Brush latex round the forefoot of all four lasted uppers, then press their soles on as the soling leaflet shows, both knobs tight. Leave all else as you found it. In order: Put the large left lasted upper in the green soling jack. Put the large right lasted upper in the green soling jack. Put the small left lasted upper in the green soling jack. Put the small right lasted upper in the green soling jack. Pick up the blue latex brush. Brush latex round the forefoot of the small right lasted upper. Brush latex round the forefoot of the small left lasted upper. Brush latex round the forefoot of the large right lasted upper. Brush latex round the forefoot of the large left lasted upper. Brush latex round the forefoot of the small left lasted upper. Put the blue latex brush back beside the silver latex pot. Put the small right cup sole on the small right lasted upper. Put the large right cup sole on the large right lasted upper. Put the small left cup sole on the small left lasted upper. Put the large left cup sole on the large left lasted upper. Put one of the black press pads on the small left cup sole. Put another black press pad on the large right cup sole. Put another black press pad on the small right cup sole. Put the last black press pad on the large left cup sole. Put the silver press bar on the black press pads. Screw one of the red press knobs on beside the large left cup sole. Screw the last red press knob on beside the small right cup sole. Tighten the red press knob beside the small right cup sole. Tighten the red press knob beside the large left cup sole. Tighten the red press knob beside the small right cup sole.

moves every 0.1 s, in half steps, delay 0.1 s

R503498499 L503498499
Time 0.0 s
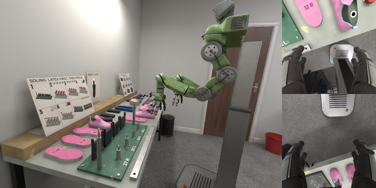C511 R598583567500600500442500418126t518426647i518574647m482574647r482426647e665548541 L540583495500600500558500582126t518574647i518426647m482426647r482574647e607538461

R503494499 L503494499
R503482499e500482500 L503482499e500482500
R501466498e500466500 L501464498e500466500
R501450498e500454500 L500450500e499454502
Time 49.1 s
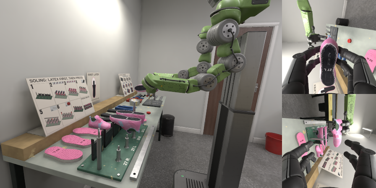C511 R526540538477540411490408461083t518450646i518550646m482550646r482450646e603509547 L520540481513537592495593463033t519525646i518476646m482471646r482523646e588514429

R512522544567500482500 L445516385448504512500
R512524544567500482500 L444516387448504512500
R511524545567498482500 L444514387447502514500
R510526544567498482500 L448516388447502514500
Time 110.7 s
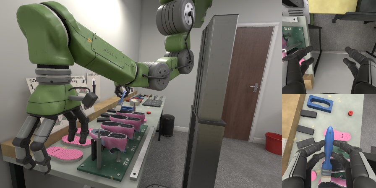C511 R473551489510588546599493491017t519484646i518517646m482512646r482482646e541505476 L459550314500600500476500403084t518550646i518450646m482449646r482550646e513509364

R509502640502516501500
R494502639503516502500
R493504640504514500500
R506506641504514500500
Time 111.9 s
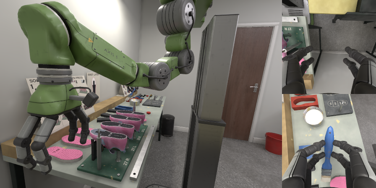C511 R488555572526587542591493459017t519484646i518517646m482512646r482482646e532513499 L459550314500600500476500403084t518550646i518450646m482449646r482550646e513509364

R527506641503514502500
R527504641503514502500
R526504631503514502500
R522502617503512502500
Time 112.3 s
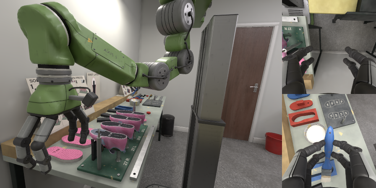C511 R493557600530587539586493449017t519484646i518517646m482512646r482482646e524507517 L459550314500600500476500403084t518550646i518450646m482449646r482550646e513509364

R517502589503508502500
R512500564503506502500t499528485r500536481
R507498533
hold
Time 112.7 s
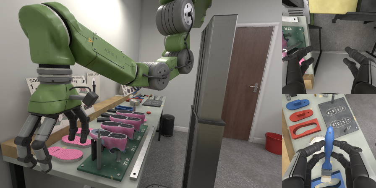C511 R496557614532587538583494444017t519484646i518517646m482512646r482482646e521501528 L459550314500600500476500403084t518550646i518450646m482449646r482550646e513509364

hold
hold
hold
hold
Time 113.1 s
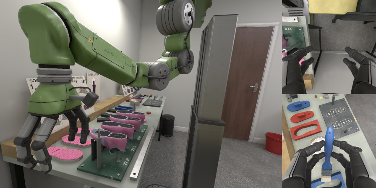C511 R496557614531587539583495445017t519484646i518517646m482512646r482482646e522501527 L459550314500600500476500403084t518550646i518450646m482449646r482550646e513509364

R499500497
hold
hold
hold
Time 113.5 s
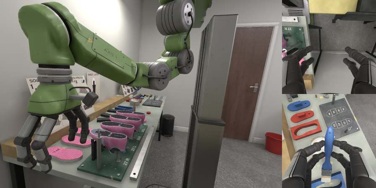C511 R495557614531587539583495445017t519484646i518517646m482512646r482482646e521501527 L459550314500600500476500403084t518550646i518450646m482449646r482550646e513509364

B500497500
B499486500
B499471499
B498458498
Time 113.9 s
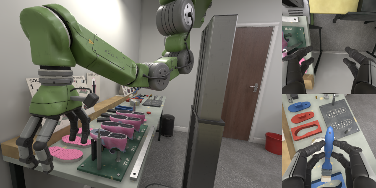C511 R496556617531586540583495445017t519484646i518517646m482512646r482482646e523501532 L460551317500600501476501403084t518550646i518450646m482449646r482550646e514509370

B498452497
B497451498
B498457498
B499469499
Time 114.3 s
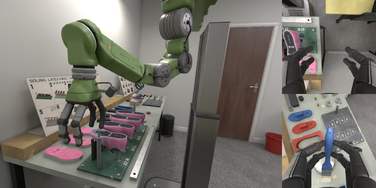C511 R504558640531587538583495444017t519484646i518517646m482512646r482482646e529501551 L466549340500600499475499403084t518550646i518450646m482449646r482550646e520509388

B500485499
hold
hold
hold
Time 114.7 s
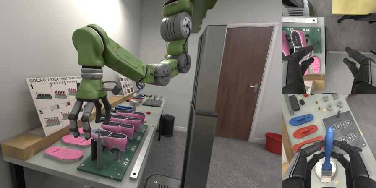C511 R504557641532587539583495444017t519484646i518517646m482512646r482482646e531502554 L466550341500600500475500403084t518550646i518450646m482449646r482550646e520509391

hold
hold
hold
hold
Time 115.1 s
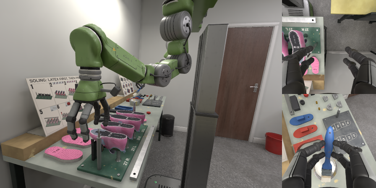C511 R505557642532587538583495444017t519484646i518517646m482512646r482482646e531501555 L466550342500600500475500403084t518550646i518450646m482449646r482550646e520509392

hold
hold
hold
R497532496
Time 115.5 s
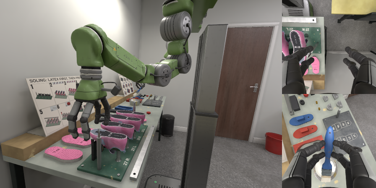C511 R505557641532587539583495444017t519484646i518517646m482512646r482482646e530501555 L466550342500600500475500403084t518550646i518450646m482449646r482550646e520509392

R493568496
R491594495
R493594496502500501500
R497582496
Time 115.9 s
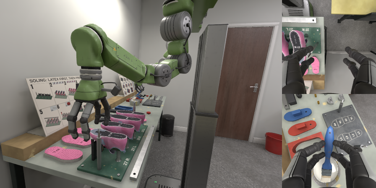C511 R503574641532587538582495443017t519484646i518517646m482512646r482482646e528504556 L466550342500600500475500403084t518550646i518450646m482449646r482550646e520509392

R499558497
R499528497
R502504497
R503472499
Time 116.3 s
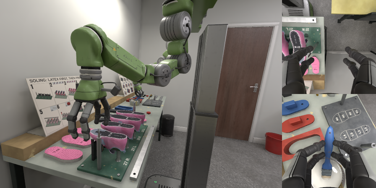C511 R503582641532587539582495444017t519484646i518517646m482512646r482482646e527504557 L466550342500600500475500403084t518550646i518450646m482449646r482550646e520509392

R503450499
R501446498
R502456497
R503470499
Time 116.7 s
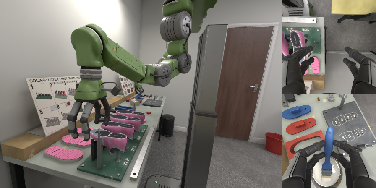C511 R503572640531587539583496444017t519484646i518517646m482512646r482482646e529504555 L466550342500600500475500403084t518550646i518450646m482449646r482550646e520509392

R503476499
R503480499
R501480498
R503474499
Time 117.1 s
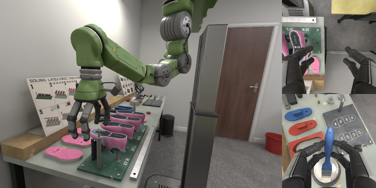C511 R503568641531587539583496444017t519484646i518517646m482512646r482482646e529503555 L466550342500600500475500403084t518550646i518450646m482449646r482550646e520509392

R502466497
R501448487
R495436468500498500500
R488448427500492500500
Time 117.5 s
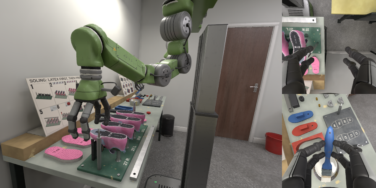C511 R502559638531587540583496444017t519484646i518517646m482512646r482482646e530503552 L466550342500600500475500403084t518550646i518450646m482449646r482550646e520509392

R481474386498488499500
R478488362498486499500
R477490357498486499500
R476492358497486498500
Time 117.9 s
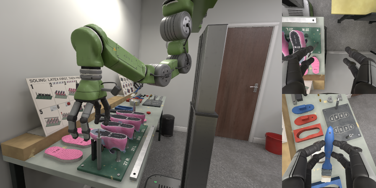C511 R498554613526587543588496453017t519484646i518517646m482512646r482482646e537510533 L466550342500600500475500403084t518550646i518450646m482449646r482550646e520509392

R475494360497486498500
R476494363497486498500
R475494360497486498500e529508440
R469492362497486498500
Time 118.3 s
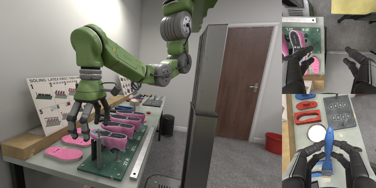C511 R492553584522587545593495463017t519484646i518517646m482512646r482482646e544512519 L466550342500600500475500403084t518550646i518450646m482449646r482550646e520509392

R464492363497486498500
R458492367497486498500
R456494366497486498500
R467494365496486500500
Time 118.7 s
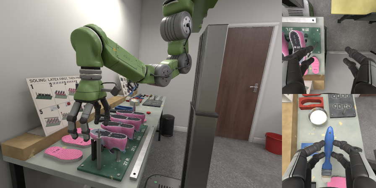C511 R483551557518587546596494473017t519484646i518517646m482512646r482482646e546510511 L466550342500600500475500403084t518550646i518450646m482449646r482550646e520509392

R483494362496486500500
R497494361497488501500
R500492360498488499500e506480473
R490492362497486498500e488484473
